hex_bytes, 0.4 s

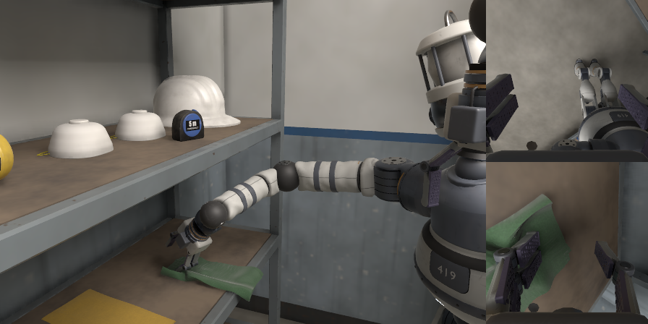R -190 516 1013, -50 72 48, -51 -70 50, 72. L 269 174 418, 0 100 0, -39 0 92, 120. Camera 1309, 0 23 97, 100 0 0

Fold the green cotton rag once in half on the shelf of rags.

6A26BF6D780080080066D800800800800800800000
